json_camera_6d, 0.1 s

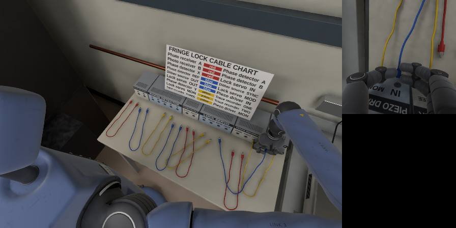R 521 205 969, 21 59 78, -89 -22 40, 4, tips 0 -15 159, 15 10 160, -15 13 161. Base. Camera 1001, -7 -54 -84
{"arm": {"position": [0.521, 0.205, 0.969], "rotation": [-0.412, 0.779, -0.473, -0.887, -0.224, 0.403], "gripper": 0.004, "thumb": [0.000, -0.015, 0.159], "index": [0.015, 0.010, 0.160], "middle": [-0.015, 0.013, 0.161]}, "base": [0.000, 0.000, 0.000]}

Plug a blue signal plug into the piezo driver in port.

{"arm": {"position": [0.523, 0.204, 0.969], "rotation": [-0.411, 0.779, -0.473, -0.888, -0.225, 0.402], "gripper": 0.000, "thumb": [0.000, 0.002, 0.148], "index": [0.015, -0.001, 0.152], "middle": [-0.015, -0.002, 0.153]}, "base": [0.000, 0.000, -0.001]}
